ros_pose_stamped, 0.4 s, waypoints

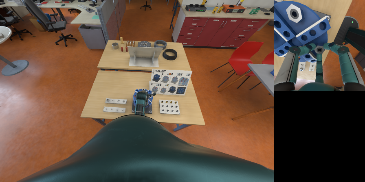R 443 -94 198, 0 0 -100, -91 41 0, 27, tips 0 -21 153, 19 11 153, -18 11 153. Camera 98 -7 964, 53 -5 -85, -9 -100 0
pose: {position: {x: 0.4431, y: -0.0936, z: 0.1982}, orientation: {x: 0.543, y: -0.840, z: 0.000, w: 0.001}}
gripper: {position: 0.0267}
thumb: {thumb_x: 0.0000, thumb_y: -0.0213, thumb_z: 0.1530}
index: {index_x: 0.0193, index_y: 0.0111, index_z: 0.1531}
middle: {middle_x: -0.0184, middle_y: 0.0106, middle_z: 0.1526}

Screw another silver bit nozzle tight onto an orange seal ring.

pose: {position: {x: 0.4427, y: -0.0933, z: 0.1973}, orientation: {x: 0.459, y: -0.888, z: 0.000, w: 0.001}}
gripper: {position: 0.0087}
thumb: {thumb_x: 0.0000, thumb_y: -0.0110, thumb_z: 0.1486}
index: {index_x: 0.0062, index_y: 0.0036, index_z: 0.1463}
middle: {middle_x: -0.0054, middle_y: 0.0031, middle_z: 0.1465}
